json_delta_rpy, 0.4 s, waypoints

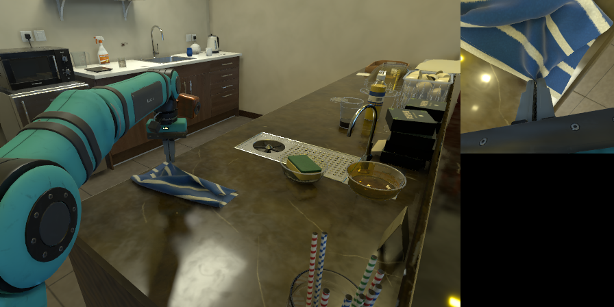R 775 471 42, 0 0 -100, -67 74 0, 2. Camera 286 -139 424, 71 55 -44, 61 -79 0

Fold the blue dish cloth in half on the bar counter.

{"arm": {"position": {"x": 2.2, "y": 3.7, "z": -22.0}, "rotation": {"roll": 0.2, "pitch": 0.0, "yaw": 0.0}, "grip": 0.22}}
